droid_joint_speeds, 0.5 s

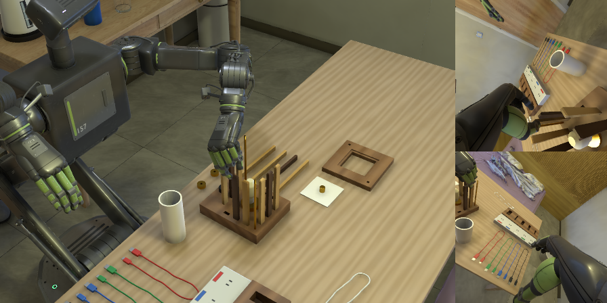R joints 7 115 30 117 -72 78 -142, 368 -327 306, 0 0 -100, 100 0 0, 96, tips 15 -12 123, 21 106 124, 4 106 125, -13 107 122, -28 104 102. L joints 92 27 -68 84 92 -69 -43, 564 24 206, 44 -1 -90, 3 100 0, 12, tips 15 -28 125, 15 -66 125, 6 -43 74, -10 -40 66, -22 -39 59. Torso joints 258. Base. Camera 1195 -808 1128, -47 61 -64, 80 59 -3

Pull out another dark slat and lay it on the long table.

[0.00, 0.00, 0.00, 0.00, 0.00, 0.00, 0.00, 0.00, 0.000, 0.000, 0.000, 0.000, 0.000, 0.000, 0.000, 0.000, 0.000, 0.000, 0.000, 0.000, 0.000, 0.000, 0.000, -0.09, 0.03, -0.02, 0.06, -0.06, 0.07, 0.00, 0.95, 0.001, -0.009, -0.001, 0.002, 0.010, -0.001, 0.000, 0.000, 0.000, 0.000, 0.000, 0.000, 0.000, 0.000, 0.000, 0.000, 0.000, 0.000, 0.000]
